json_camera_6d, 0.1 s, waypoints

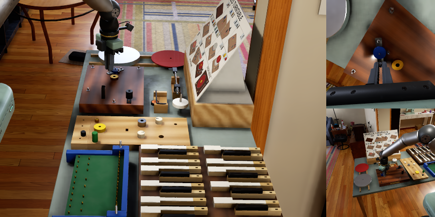R -203 -158 1873, -6 86 51, 66 42 -63, 7. Base. Camera 1673, 5 -86 -51
{"arm": {"position": [-0.203, -0.158, 1.873], "rotation": [0.751, -0.298, 0.589, 0.657, 0.415, -0.629], "gripper": 0.007}, "base": [0.000, 0.000, 0.000]}

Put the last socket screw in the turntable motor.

{"arm": {"position": [-0.203, -0.156, 1.874], "rotation": [0.752, -0.305, 0.584, 0.657, 0.415, -0.629], "gripper": 0.000}, "base": [0.000, 0.000, 0.000]}
